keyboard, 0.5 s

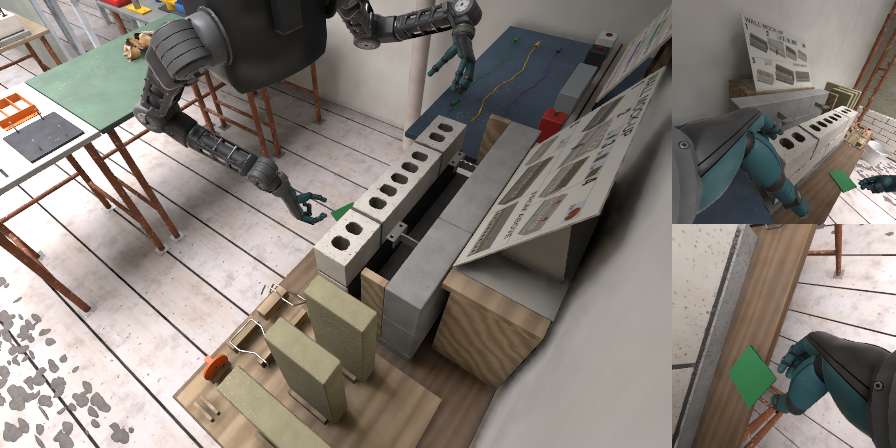R -99 924 819, 88 38 30, -11 76 -64, 34, tips 15 23 124, 24 71 125, 6 71 125, -10 40 66. L 280 631 1045, -61 70 -37, -44 9 89, 96, tips 15 12 123, 21 -106 124, 4 -106 125, -13 -107 122. Base. Camera 1672, -5 78 63, 100 6 0

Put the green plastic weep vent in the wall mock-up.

R> a4 f17 s2 i21 e17 l9
